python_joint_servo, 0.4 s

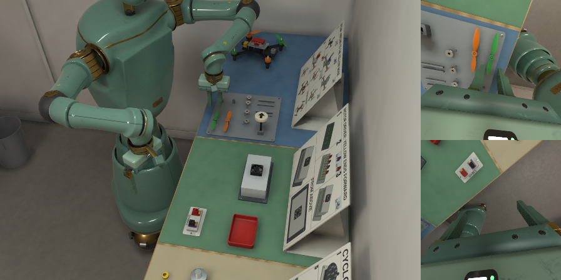R joints 121 57 -105 75 -120 119 157, 539 -435 1066, 0 0 -100, 0 -100 0, 110. L joints 107 25 -101 115 123 -96 52, 405 68 951, -1 1 -100, -91 -41 0, 26. Torso joints 295. Base. Camera 1234 -983 2006, -46 56 -68, 80 60 -4
right.servo_j([2.113, 1.002, -1.841, 1.312, -2.088, 2.069, 2.734])
right.gripper.move(0.110)
left.servo_j([1.867, 0.441, -1.770, 1.999, 2.148, -1.681, 0.901])
left.gripper.move(0.026)
torso.move(0.295)
base.move(0.000, 0.000, 0.000)

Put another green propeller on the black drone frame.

right.servo_j([2.113, 1.002, -1.841, 1.311, -2.087, 2.069, 2.733])
left.servo_j([1.764, 0.410, -1.804, 1.963, 2.005, -1.625, 0.894])
